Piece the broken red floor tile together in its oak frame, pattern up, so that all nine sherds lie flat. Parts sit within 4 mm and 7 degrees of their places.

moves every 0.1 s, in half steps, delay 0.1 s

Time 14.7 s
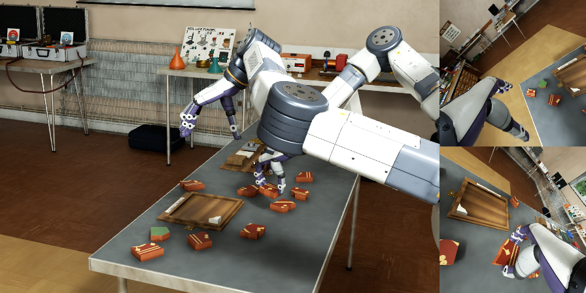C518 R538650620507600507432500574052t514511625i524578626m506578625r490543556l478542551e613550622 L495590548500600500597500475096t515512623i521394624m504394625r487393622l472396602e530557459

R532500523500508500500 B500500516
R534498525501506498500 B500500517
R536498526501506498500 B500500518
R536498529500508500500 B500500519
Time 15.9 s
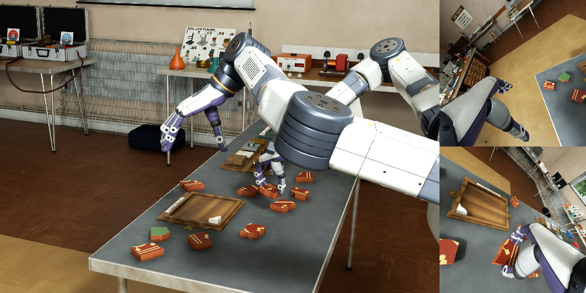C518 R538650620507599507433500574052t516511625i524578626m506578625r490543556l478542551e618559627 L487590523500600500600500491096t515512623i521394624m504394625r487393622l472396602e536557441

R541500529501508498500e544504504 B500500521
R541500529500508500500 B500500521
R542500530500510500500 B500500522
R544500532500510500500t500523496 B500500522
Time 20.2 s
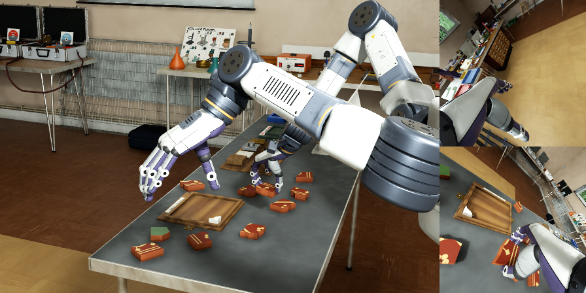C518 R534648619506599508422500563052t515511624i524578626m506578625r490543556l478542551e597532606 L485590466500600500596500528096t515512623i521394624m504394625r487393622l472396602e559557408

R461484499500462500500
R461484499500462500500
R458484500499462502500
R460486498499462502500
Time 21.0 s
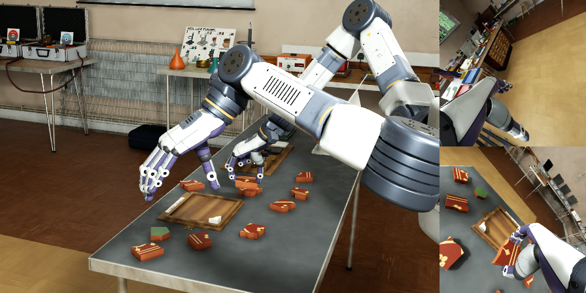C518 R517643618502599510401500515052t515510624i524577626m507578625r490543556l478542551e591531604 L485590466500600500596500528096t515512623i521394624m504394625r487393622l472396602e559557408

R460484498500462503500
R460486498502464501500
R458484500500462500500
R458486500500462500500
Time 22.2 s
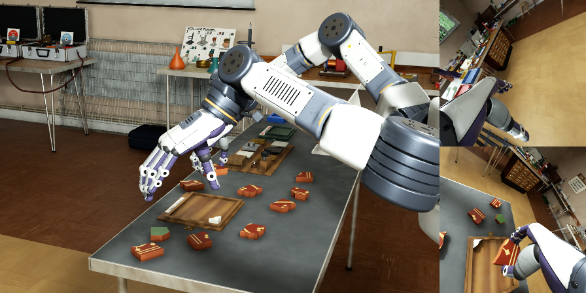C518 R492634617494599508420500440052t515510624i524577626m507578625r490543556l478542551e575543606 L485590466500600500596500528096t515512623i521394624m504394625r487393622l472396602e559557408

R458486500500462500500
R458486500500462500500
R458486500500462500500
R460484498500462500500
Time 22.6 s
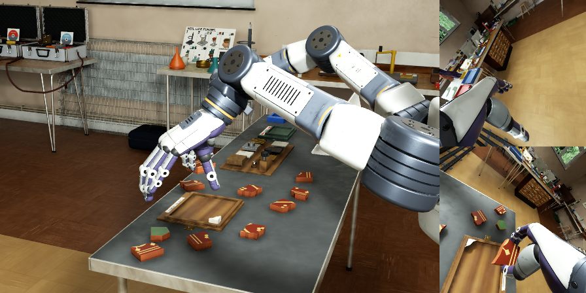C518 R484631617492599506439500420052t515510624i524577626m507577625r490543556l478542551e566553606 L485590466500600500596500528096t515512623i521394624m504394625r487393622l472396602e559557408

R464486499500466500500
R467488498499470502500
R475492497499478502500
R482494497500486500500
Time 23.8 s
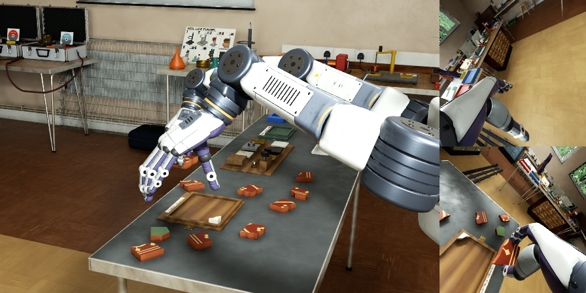C518 R475629617490599503464499407052t515510624i524577626m507577625r490543556l478542551e552563599 L485590466500600500596500528096t515512623i521394624m504394625r487393622l472396602e559557408

R500528500e498528499 L500528500e500530500
R499544502e498542499 L500544500e500542500
R497552500e498548499 L500554500e500546497
R500554500e498550499 L500554500e500550497
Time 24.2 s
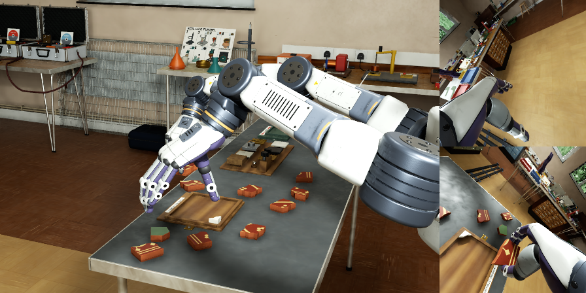C518 R475637617490599503464500407052t515510624i524577626m507577625r490543556l478542551e552570599 L485598466500600500596500528096t515512623i521394624m504394625r487393622l472396602e559565408

R501546498e500548500 L500548500e500548500
R501544498e500546500 L500544500e500546500
R500546500e500548500 L501546498e500548500
R500548500e500548500 L500550500e498548499
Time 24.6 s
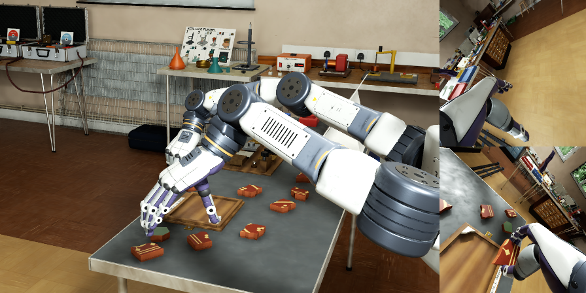C518 R475647617490599503464499407052t515510624i524577626m507577625r490543556l478542551e552580599 L485608466500600500596500528096t515512623i521394624m504394625r487393622l472396602e559574408

R500546500e500546500 L500548500e500548500
R500544500e500546500 L500546500e500546500
R500540500e500546500 L500540500e500544500
R500532500e500540500 L500532500e500540503
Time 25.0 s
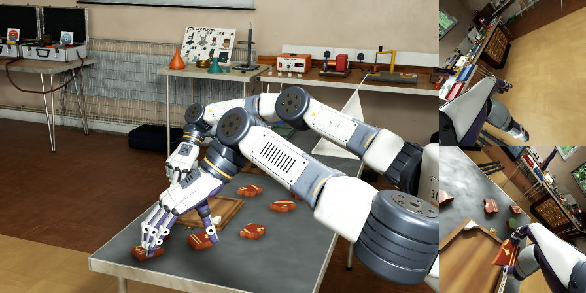C518 R475656617490599503464500407052t515510624i524577626m507577625r490543556l478542551e552589599 L485617466500600500596500528096t515512623i521394624m504394625r487393622l472396602e559584408

R500518500 L500518500
hold
hold
hold
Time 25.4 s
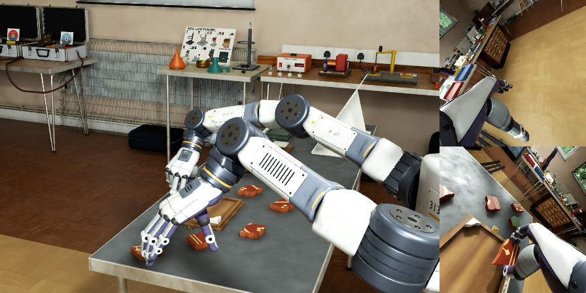C518 R475658617490599503464499407052t515510624i524577626m507577625r490543556l478542551e552592599 L485619466500600500596500528096t515512623i521394624m504394625r487393622l472396602e559587408

hold
hold
R500502500
R500504497
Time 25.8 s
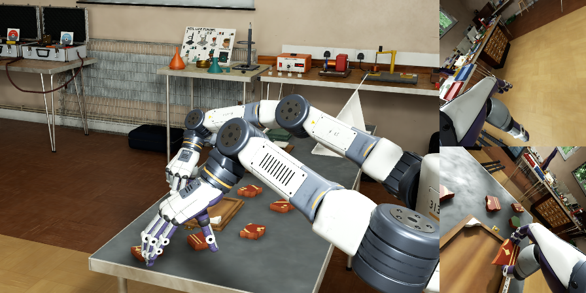C518 R475658617490599503464499407052t515510624i524577626m507577625r490543556l478542551e552592599 L485620466500600500596500528096t515512623i521394624m504394625r487393622l472396602e559587408

R498508496
R498510496
R497510498
R498510496
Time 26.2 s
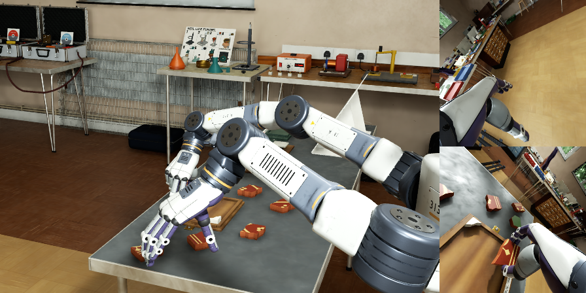C518 R475660616490599503464499407052t515510624i524577626m507577625r490543556l478542551e551593599 L485620466500600500596500528096t515512623i521394624m504394625r487393622l472396602e559587408

R498510496t502524497i500489498m499489497
R498512496
R497512498
R497510498
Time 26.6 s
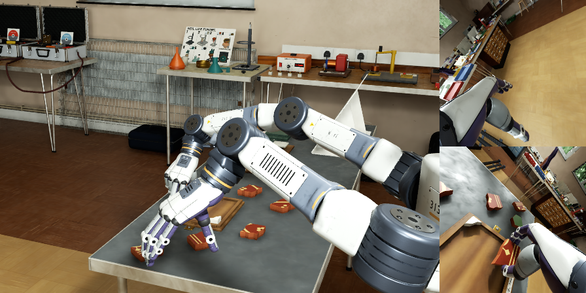C518 R474663615490599503464500407052t515510624i524577625m506577625r490543556l478542551e551594598 L485620466500600500596500528096t515512623i521394624m504394625r487393622l472396602e559587408

R498510499
R500510497
R501512498
R500510500
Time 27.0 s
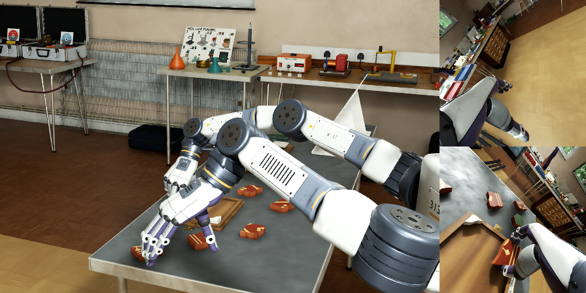C518 R474665615490599503464499407052t515510624i524577625m506577625r490543556l478542551e550595598 L485620466500600500596500528096t515512623i521394624m504394625r487393622l472396602e559587408

R500508500
R500504500
R500502500
hold
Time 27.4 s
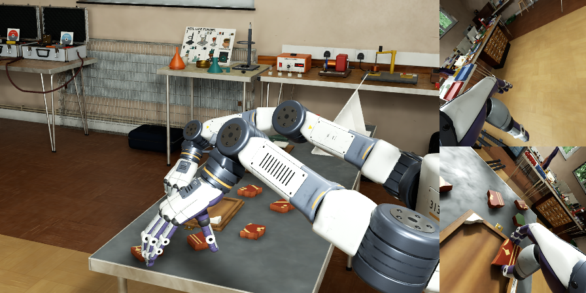C518 R474666615490599503464499407052t515510624i524577625m506577625r490543556l478542551e550596598 L485620466500600500596500528096t515512623i521394624m504394625r487393622l472396602e559587408

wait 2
R498500499
hold
R497500498
hold
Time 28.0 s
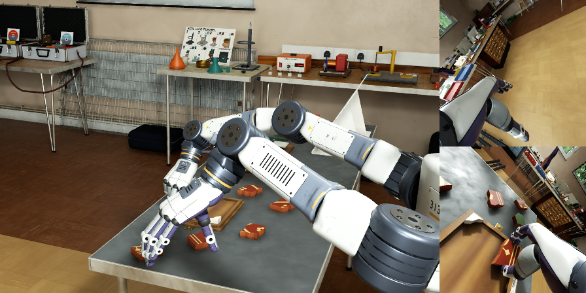C518 R474666615490599503464499407052t515510624i524577625m506577625r490543556l478542551e550596598 L485620466500600500596500528096t515512623i521394624m504394625r487393622l472396602e559587408

R498502499
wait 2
R500504500
hold
R500500500
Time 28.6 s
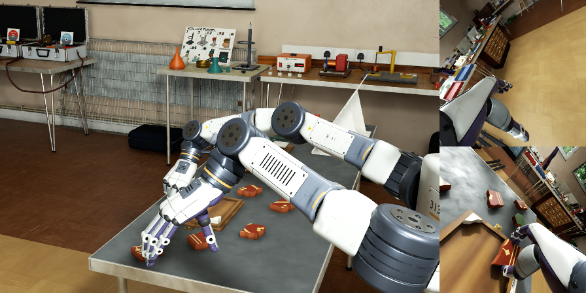C518 R473666615490599503464499407052t515510624i524577625m506577625r490543556l478542551e549596598 L485620466500600500596500528096t515512623i521394624m504394625r487393622l472396602e559587408

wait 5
Rt502519498i499492499m499491498
Rt501507500i500497500m500497499
Rt500499500i500501500m500501500
Rt500497500i500503500m500503500
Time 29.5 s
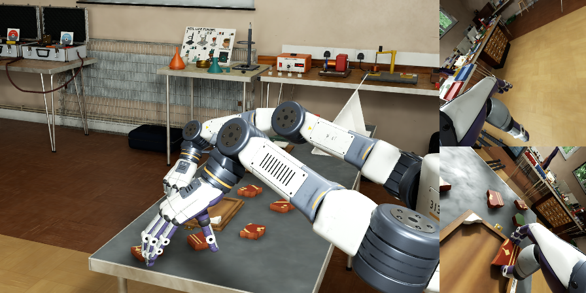C518 R473666615490599503464499407054t515509625i524577625m506578625r490543556l478542551e549596598 L485620466500600500596500528096t515512623i521394624m504394625r487393622l472396602e559587408

Rt500496500i500505500m500505500
Rt500494500i500511500m500509500r500499502l500499501
Rt500497500i500512500r500498506l501498505
Rt500501500i499507500r500499504l500498504
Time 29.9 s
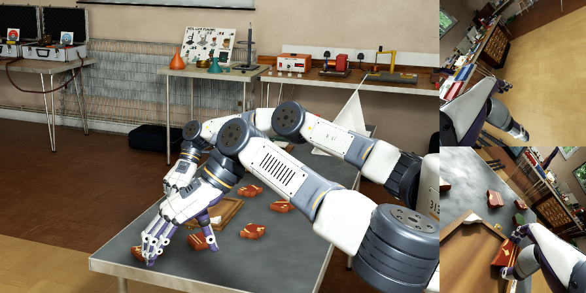C518 R473666615490599503464499407069t515503625i524588626m506587625r490542558l478541552e549596598 L485620466500600500596500528096t515512623i521394624m504394625r487393622l472396602e559587408

Ri499500500r500499503l501498506
Rr500498504
Ri500498500l501500504
R500496500l500500502
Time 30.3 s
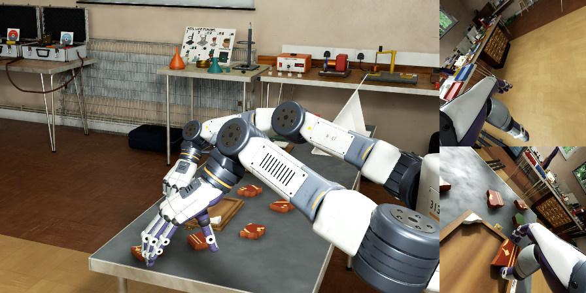C518 R473666615490599503464500407067t515505625i523588626m506588625r490539564l479539558e549596598 L485620466500600500596500528096t515512623i521394624m504394625r487393622l472396602e559587408

R500488500r500500502
R500476500r500501501
R500468500r500501501
R500474500
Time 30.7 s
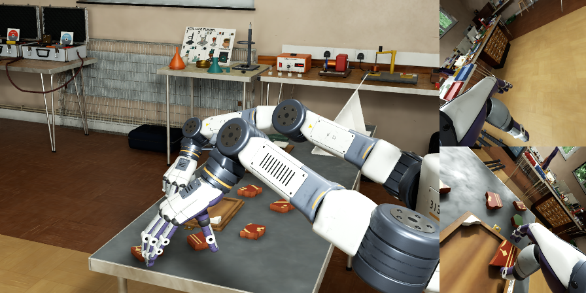C518 R473662615490599503464500407067t515506625i524588626m506588625r490540565l479539559e550594598 L485620466500600500596500528096t515512623i521394624m504394625r487393622l472396602e559587408

hold
hold
hold
R500490500
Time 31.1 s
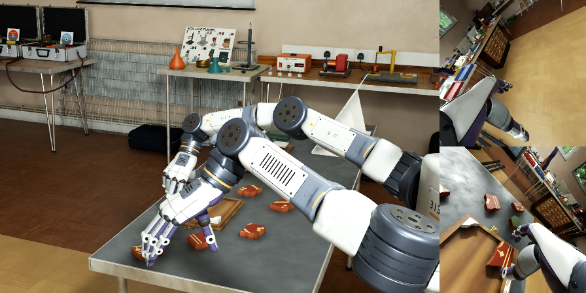C518 R473661615490599503464500407067t515506625i524588626m506588625r490540566l479539559e550593598 L485620466500600500596500528096t515512623i521394624m504394625r487393622l472396602e559587408

R498478496500502500500t500499500m500501501
R493474475501508498500
R485478452500514497500i500501500m500501500
R479488430498520496500t500499500m500501500
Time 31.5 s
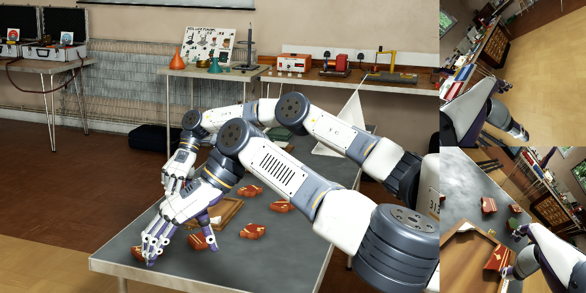C518 R472657610491600504459500409069t515505625i524588626m506589626r490540566l479539559e552588598 L485620466500600500596500528096t515512623i521394624m504394625r487393622l472396602e559587408

R475496418498524496500t500498500i500502500m500502500
R473502414498526496500i500502500
R473502414498526496500t500498500i500502500m500502500
R472502413498526496500i500502500
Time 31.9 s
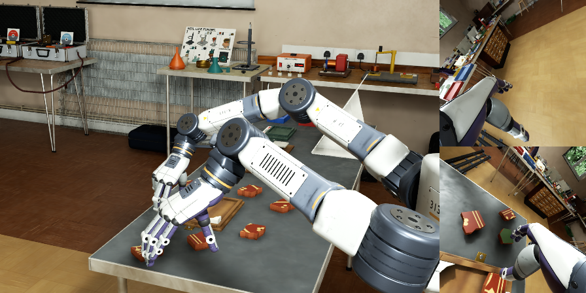C518 R467656593495600504444500417072t515503625i524591626m506591625r490540566l479539559e552579594 L485620466500600500596500528096t515512623i521394624m504394625r487393622l472396602e559587408

R472502413497526498500t500498500i500502500m500502500
R472502413497526498500
R473502414497526498500t500498500i500502500m500502500
R473502414497526498500t500498500
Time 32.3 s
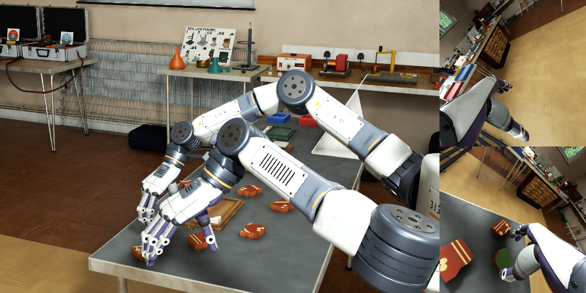C518 R461657576498600503430500429076t515501625i524593626m506593625r490540566l479539559e549572585 L485620466500600500596500528096t515512623i521394624m504394625r487393622l472396602e559587408

R473504414497526498500t500498500i500502500m500502500
R476512424497522498500e478490459
R481520437497518498500e482504474
R489526465
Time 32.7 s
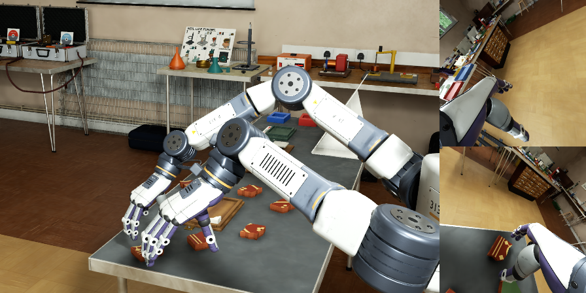C518 R456659560500600501419501441080t515499625i524594626m506595625r490540566l479539559e544570577 L485620466500600500596500528096t515512623i521394624m504394625r487393622l472396602e559587408

R495524486
R498516499
hold
hold
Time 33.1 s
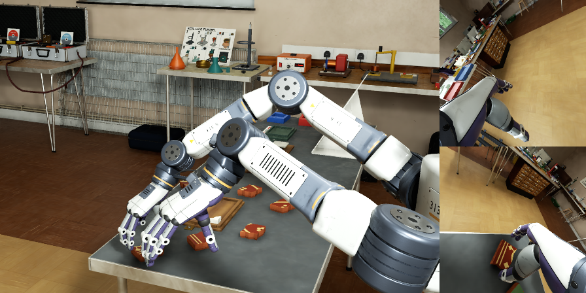C518 R456662559500600500419500442080t515499625i524594626m506595625r490540566l479539559e543572577 L485620466500600500596500528096t515512623i521394624m504394625r487393622l472396602e559587408

R502506501500502500500
R500514503t500505501i500498500m500497500l500500499
R500524503t500503500i500497500l501500500
R498526503t500505500i500498500
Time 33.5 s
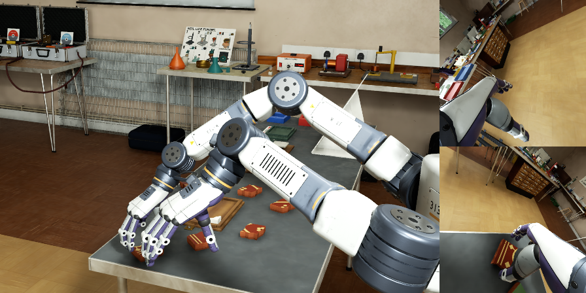C518 R456665559500600500418500443075t515502625i524593626m506592625r490540566l479539559e542573577 L485620466500600500596500528096t515512623i521394624m504394625r487393622l472396602e559587408

R499524502t500501499i500498500m500498500l500500501
R497518500t500504500i500497500m500496500l500501500
R498510499499500502500t500499500i500501500m500499500l500501500
Ri500500499l501500500
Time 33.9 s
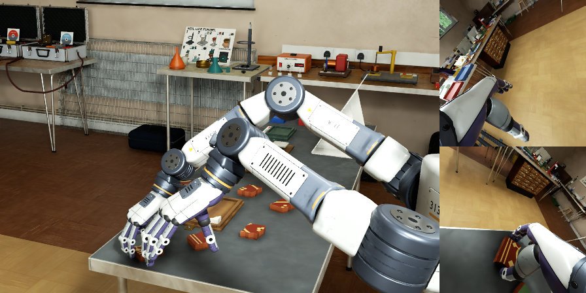C518 R455669559500600500418500443070t515505625i524590626m506589625r490540566l479540559e541576578 L485620466500600500596500528096t515512623i521394624m504394625r487393622l472396602e559587408

Ri500500499l500499500
Ri500499500
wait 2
Rt500504500i500494500m500495500
Ri500495500
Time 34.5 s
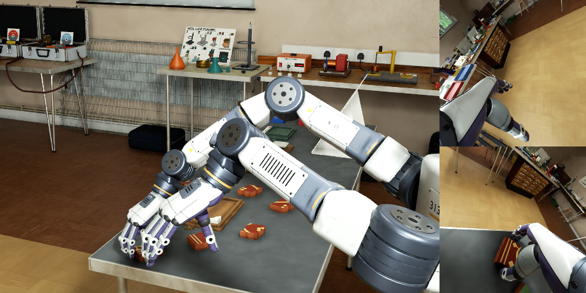C518 R455669559500600500418500443070t515504625i524589625m506589625r490540566l479539559e541576578 L485620466500600500596500528096t515512623i521394624m504394625r487393622l472396602e559587408

Ri500495500m500495500
Rt500503500i500495500m500495500
Rt500503500i500495500m500495500
Rt500499500i500495500m500495500
Rt500504500i500498500m500498499
